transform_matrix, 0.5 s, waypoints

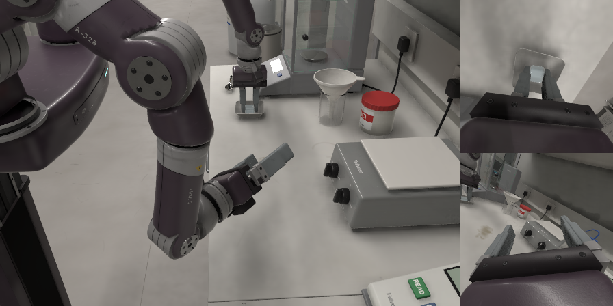R 456 -91 167, 72 69 11, 50 -62 61, 94. L 460 401 22, 0 0 -100, -100 0 0, 26. Camera 379 -728 598, 1 84 -55, 100 -4 -3
right matrix: -0.488 0.501 0.715 0.456 0.379 -0.616 0.690 -0.091 0.786 0.608 0.111 0.167; gripper: 0.094
left matrix: -0.003 -1.000 -0.004 0.460 -1.000 0.003 -0.001 0.401 0.001 0.004 -1.000 0.022; gripper: 0.026

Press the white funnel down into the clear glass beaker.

right matrix: -0.488 0.501 0.715 0.456 0.378 -0.617 0.690 -0.091 0.787 0.607 0.111 0.167
left matrix: -0.126 -0.976 0.180 0.560 -0.988 0.139 0.064 0.374 -0.087 -0.170 -0.982 0.161; gripper: 0.022
